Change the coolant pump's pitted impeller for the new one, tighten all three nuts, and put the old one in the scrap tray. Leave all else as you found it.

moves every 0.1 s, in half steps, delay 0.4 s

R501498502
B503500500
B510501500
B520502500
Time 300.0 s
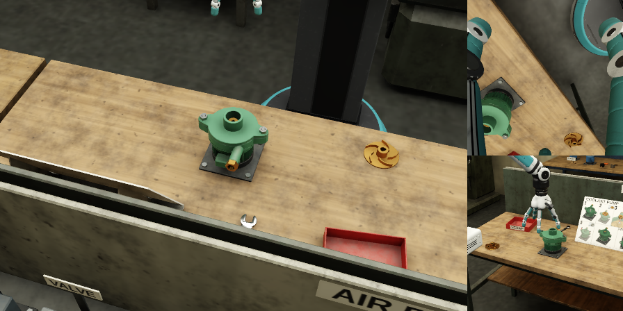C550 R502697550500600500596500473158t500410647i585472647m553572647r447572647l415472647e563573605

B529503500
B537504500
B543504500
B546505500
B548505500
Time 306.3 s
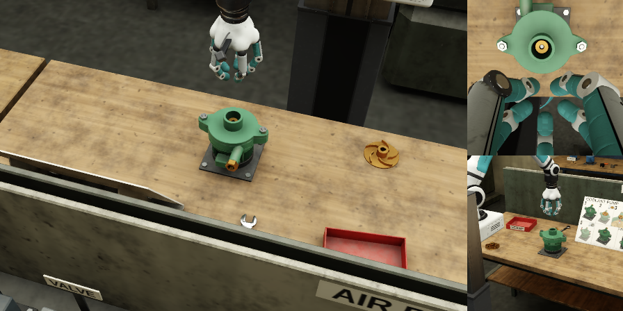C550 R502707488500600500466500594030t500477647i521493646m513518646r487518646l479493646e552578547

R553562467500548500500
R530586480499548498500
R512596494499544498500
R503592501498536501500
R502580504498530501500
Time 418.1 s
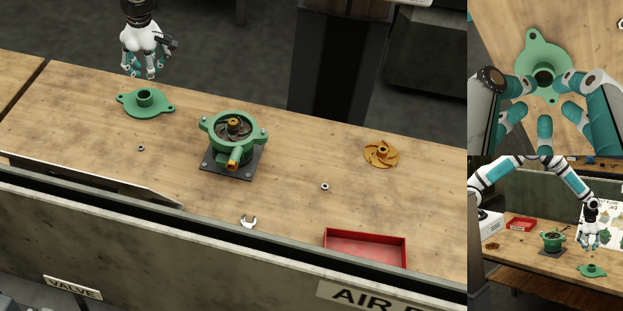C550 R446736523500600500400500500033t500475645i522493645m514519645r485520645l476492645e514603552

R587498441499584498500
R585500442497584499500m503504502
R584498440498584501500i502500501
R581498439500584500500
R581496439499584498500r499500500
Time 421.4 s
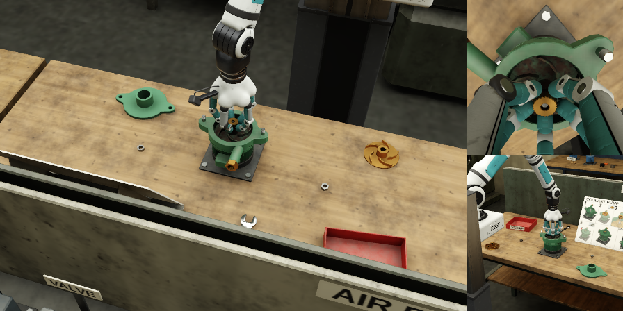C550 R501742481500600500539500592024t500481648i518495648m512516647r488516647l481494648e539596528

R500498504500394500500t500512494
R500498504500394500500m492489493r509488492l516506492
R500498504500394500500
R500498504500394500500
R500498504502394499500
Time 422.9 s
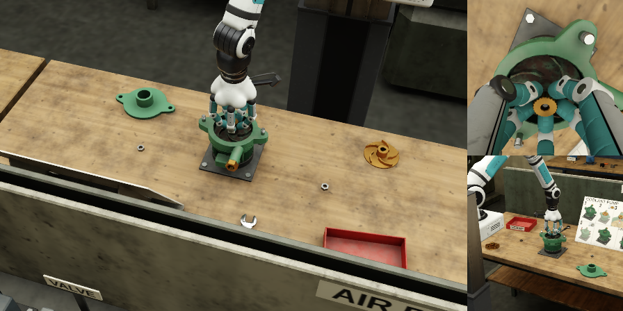C550 R502742481500600500440500420021t500482647i517495647m511515646r490515646l483495647e539596528

R499498503500392500500i483502491
R499498503500394500500
R500498504500394500500
R500498504498394501500
R499498503498394501500
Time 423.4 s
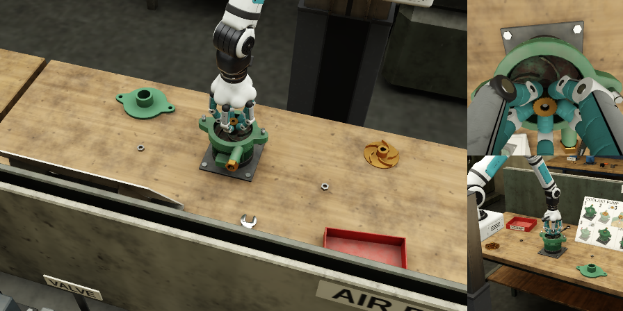C550 R502742481500600500535500406021t500482647i517496647m511515646r489515646l482494647e539596528

R501498502500394500500
R501498502500394500500
R502498504500394500500
R502498504500394500500
R502498504500422500500
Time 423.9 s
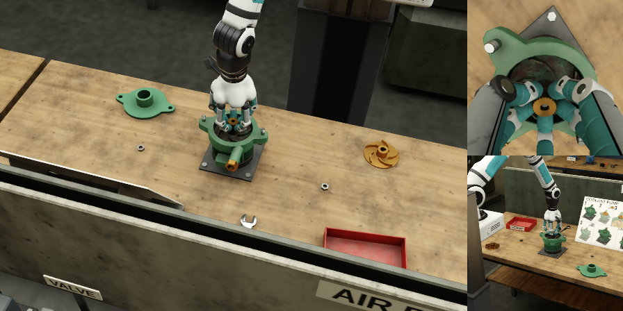C550 R502741481500600500598500478021t500482647i517495647m511515646r489515646l482494647e539596528

R502498504500464500500
hold
hold
R502498504500504500500t500508496i488501494m495492495r506491494l511504494
R502498504500506500500t500502499i496500499m498498499r502497499l503501499
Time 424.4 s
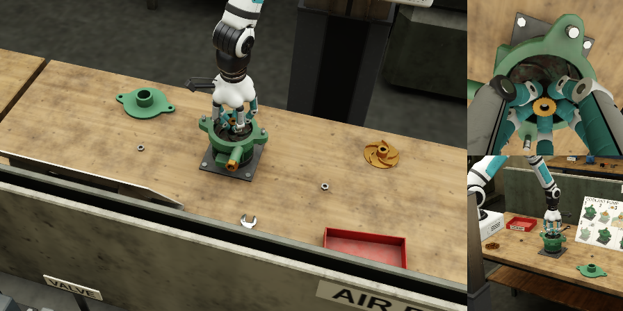C550 R501741481500600500577500564021t500482647i517495647m510515646r489515646l482494647e539596528

R502498504500508500500t500499500i501500500m500501500r500501500l500499500
R502500504500518500500m500501500l499500500
R499500503500554500500t500500499i501500499r499501499
R499500503500588500500t500500499m501501499l500500499
R501498502500602500500t500497499i503499500m502503500r497502500l498499499
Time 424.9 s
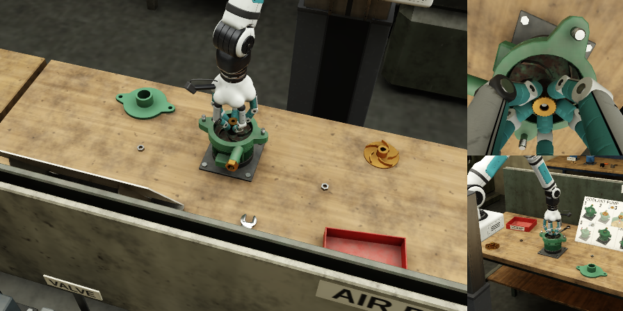C550 R502741481500600500575500566022t500481647i517495647m511515646r489515647l481494647e539596528

R500498500500606500500t500494500i506498500m504505500r496505500l495498499
R500498500500606500500t500495500m503504501r497504500
R501498502500606500500t500498500r499502500l498499500
R501498502500606500500
R501498502500606500500
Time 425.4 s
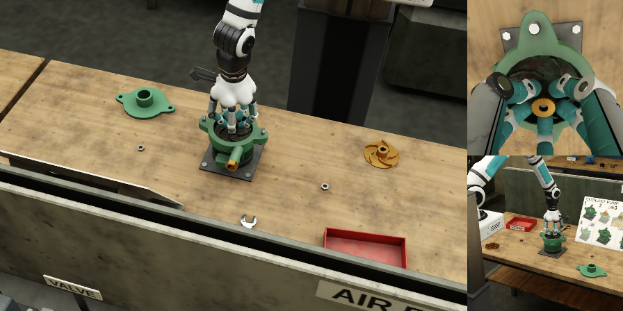C550 R502742481500600500599500515026t500479647i519494647m512516645r487517646l479493647e539596528

R501498502500606500500
R499498503500606500500
R499498503500606500500
R501498502500606500500
R501498502498606501500
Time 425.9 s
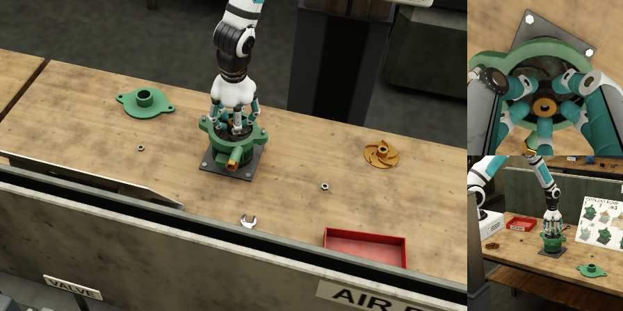C550 R502741481500600500566500425035t500474647i524492647m515520646r485521646l475492646e539596528

R500500500498606501500
R499500503500606500500
R499498503500606500500
R501498502500606500500
R501498502500606500500
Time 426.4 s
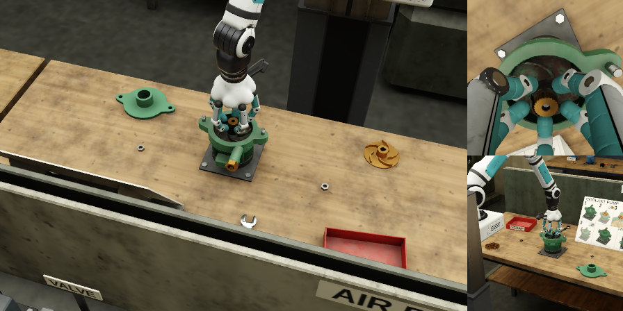C550 R502741481500600500473500404035t500474647i524492647m515520646r485521646l475492646e539596528

R501498502500606500500
R499498503498606501500
R499498503498606501500
R501498502500606500500
R501498502500606500500
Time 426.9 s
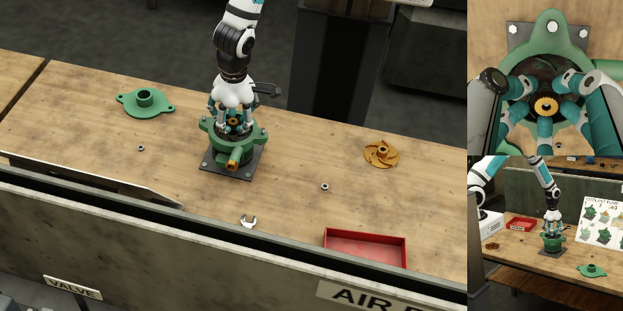C550 R502742481500600501404500471035t500474647i524492647m515520646r485521646l475492646e539596528

R501498502500606500500
R501498502500606500500
R501498502498606501500
R501498502498606501500
R501498502500606500500
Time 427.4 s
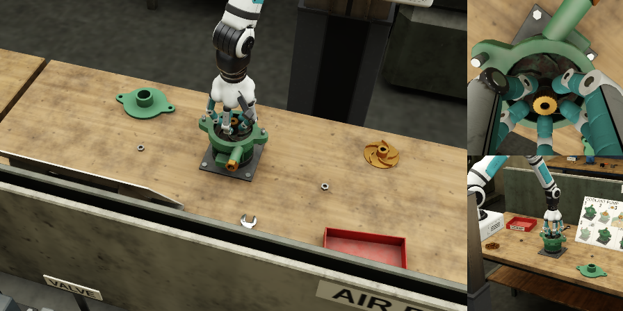C550 R501742481500600501424500565035t500474647i524492647m515520646r485521646l475492646e539596528

R503500501500606500500
R503500501500578500500
R501498502500536500500
hold
hold
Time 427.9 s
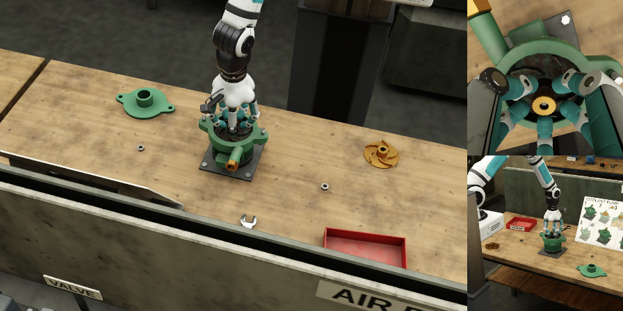C550 R502741481500600500513500599035t500474647i524492647m515520646r485521646l475492646e539596528

Ri499500500
R501498502500498500500t500504500i496501500m498497500r502498500l503501500
R499498503500496500500t500505500i495502500m497496500r503497500l504502500
R499498503500494500500t500505500i495502500r503497500l505502500
R499500503500494500500t500505500i494502500m497496500r503496500l505502500
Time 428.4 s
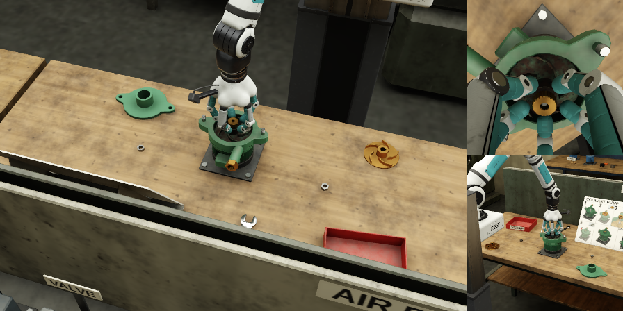C550 R502741481500600500547500588035t500474647i524492647m515520646r485521646l475492646e539596528

R501500502500494500500t500501500i494502500m497496500r502496500l505501500
R502498504500486500500i494502500m497496500r503496500l501500500
R502498504500450500500t500503499i496501498m499498499r501498499l503501498
R501500502500414500500t500508497i490503494m496494496r504495496l509503495
R503500501500398500500t500511495i486503492m494491494r506492494l513505493
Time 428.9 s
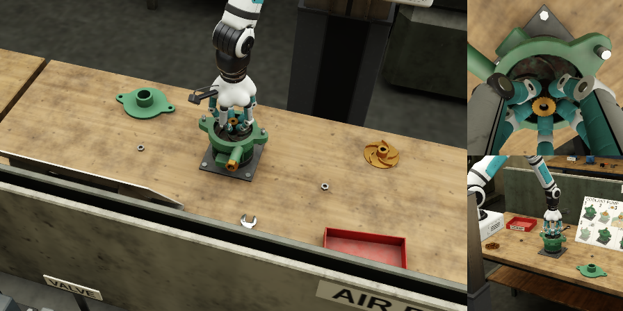C550 R501742481500600500543500590024t500480647i518494647m511516647r488517647l480494647e539596528

R503498501500394500500t500511494i484503491m493489492r508490493l515506492
R504498503499394498500t500512494i483503490m492488492r508489493l515506492
R504498503499394498500t500511494
R503496505500394500500m492487492l515505492
R503496505500394500500
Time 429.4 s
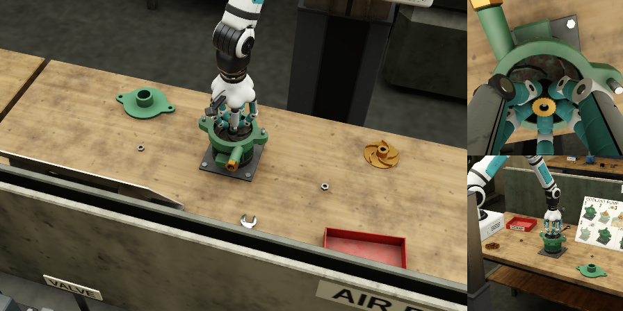C550 R501742481500600500480500598021t500481647i517496647m510515646r489515646l481494646e539596528

R503496505500394500500
R503496505500394500500
R503496505502394499500
R503498505502394499500
R503498505500392500500
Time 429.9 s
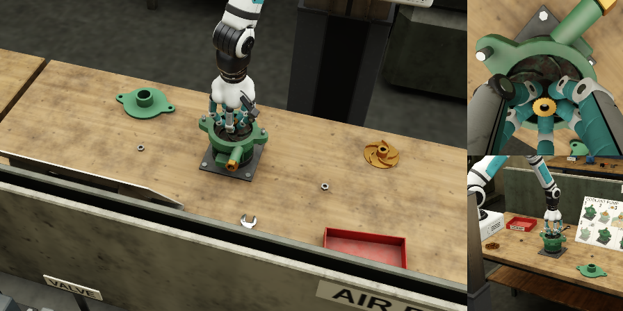C550 R501742481500600500407500536021t500481646i517496647m511514646r490515646l482495646e539596528

R501496506500394500500
R501496506500394500500
R500498504500394500500
R500498504500394500500t500510495i482502490m491487491r507488493l514504492
R500496504500394500500
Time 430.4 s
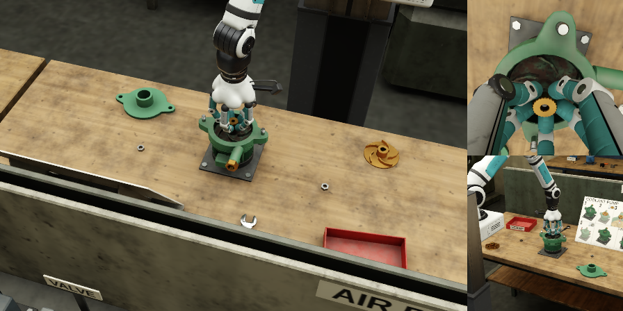C550 R502741481500600500419500441021t500482646i517496647m511514646r490516646l482495646e539596528

R500498504501394502500
R498498505501394502500
R498496505500394500500
R497496504500394500500
R497496504500394500500
